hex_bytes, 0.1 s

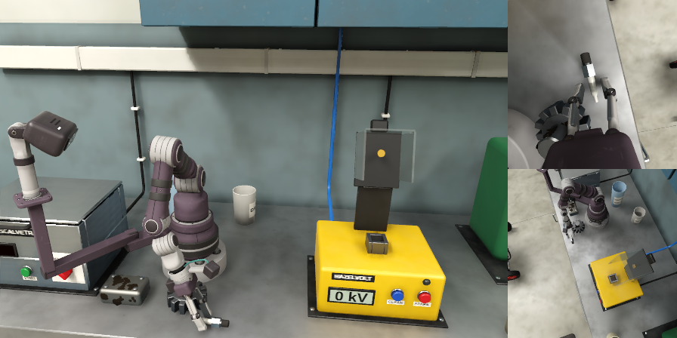R -108 613 681, 37 93 -7, -15 -1 -99, 30. Camera 1534, 0 37 93, 100 0 0

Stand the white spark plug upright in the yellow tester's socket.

800800800800800800AD1
